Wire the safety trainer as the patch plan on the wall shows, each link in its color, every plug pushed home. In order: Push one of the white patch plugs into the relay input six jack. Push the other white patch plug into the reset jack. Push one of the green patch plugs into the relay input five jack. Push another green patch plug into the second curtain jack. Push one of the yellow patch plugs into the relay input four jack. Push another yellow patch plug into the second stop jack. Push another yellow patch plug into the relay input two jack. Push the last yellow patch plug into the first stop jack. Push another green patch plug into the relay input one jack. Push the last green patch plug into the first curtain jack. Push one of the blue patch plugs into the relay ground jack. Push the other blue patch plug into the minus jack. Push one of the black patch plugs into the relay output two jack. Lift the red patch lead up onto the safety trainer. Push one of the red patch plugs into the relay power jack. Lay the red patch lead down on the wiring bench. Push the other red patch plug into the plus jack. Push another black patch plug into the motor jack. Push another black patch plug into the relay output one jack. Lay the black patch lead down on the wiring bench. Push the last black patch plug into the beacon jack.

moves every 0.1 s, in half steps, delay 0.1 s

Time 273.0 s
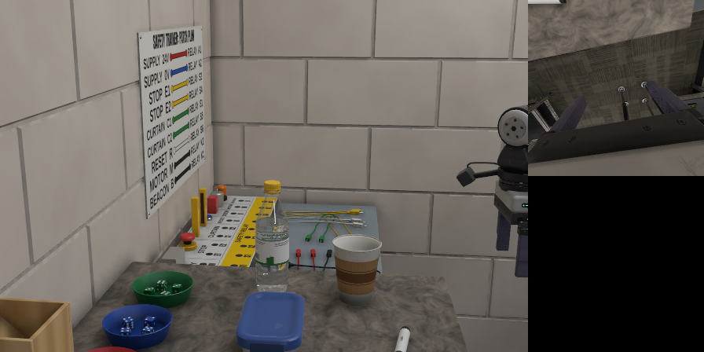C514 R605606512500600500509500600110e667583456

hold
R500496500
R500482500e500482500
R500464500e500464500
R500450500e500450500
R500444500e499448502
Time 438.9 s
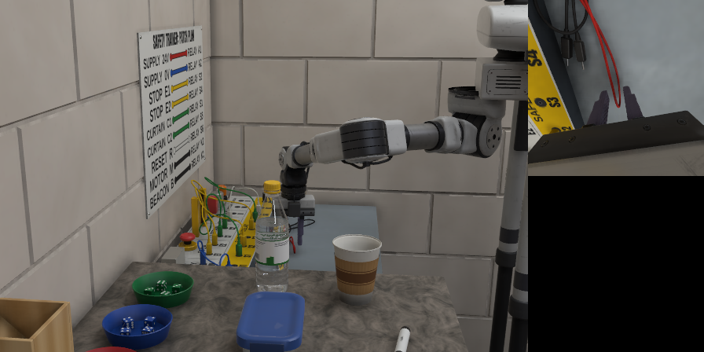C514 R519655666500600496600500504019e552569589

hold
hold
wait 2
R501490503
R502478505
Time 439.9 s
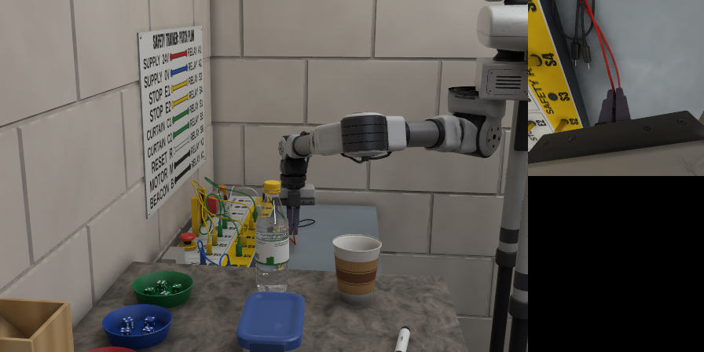C514 R519647668500600496600500504003e552566589

R500422537
R500424546
R498428549e484466537
R499430552e485464540
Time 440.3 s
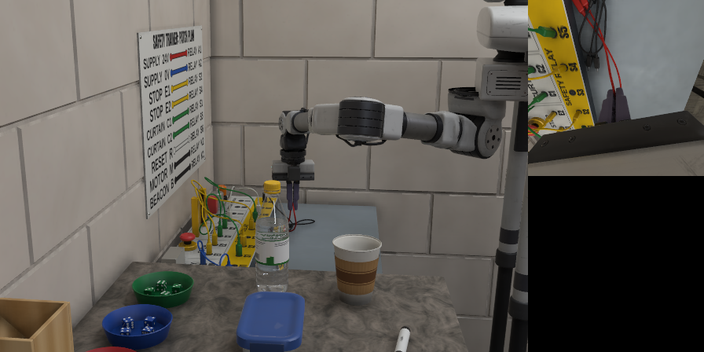C514 R519631676500600496600500504003e551558594

R500432555500498500500e485466544
R500434557500496500500e486468547
R503428549500492500500e490466543
R506422540500488500500e498460533
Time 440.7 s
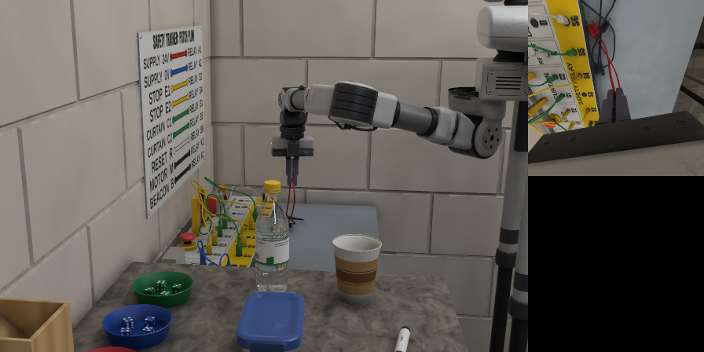C514 R519617687500600496600500506003e548551602

R506418526500484500500e500472521
R506418515500480500500e498490512
R507418504500474500500
R508416498500470500500
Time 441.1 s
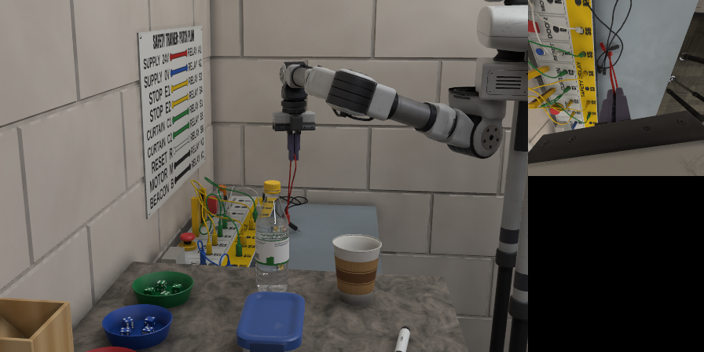C514 R520601691500600496598500518003e547546607

R512414491502466501500
R516418484503462499500
R517422477503458499500e521474482
R518426476502458501500e520480481
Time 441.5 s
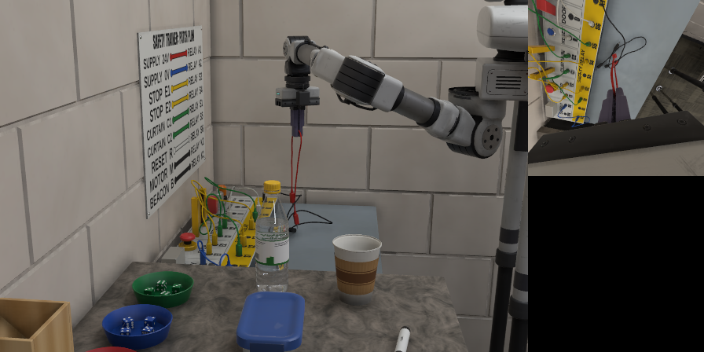C514 R523584689501600498591500542003e551539606

R517436477502462501500
R516448479502468501500
R511462483502476501500
R507474488502484501500
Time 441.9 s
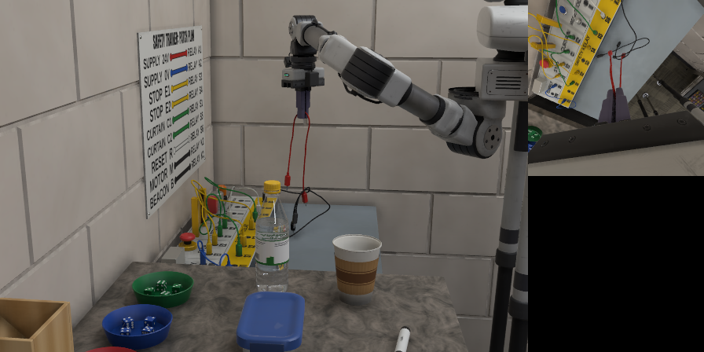C514 R526572685500600499577500564003e555535603

R501486494500492500500
R499496497
hold
hold
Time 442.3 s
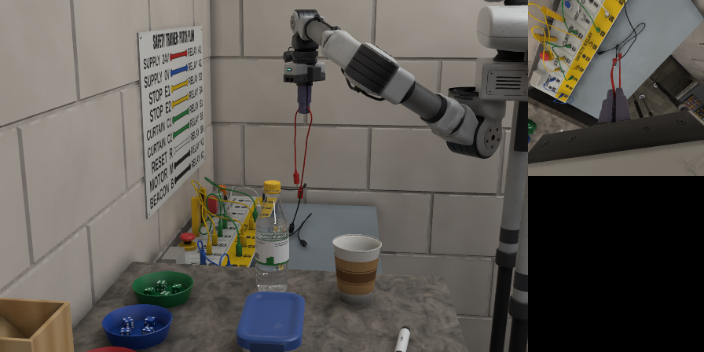C514 R526569683500600500574500568003e557533601

hold
hold
hold
hold
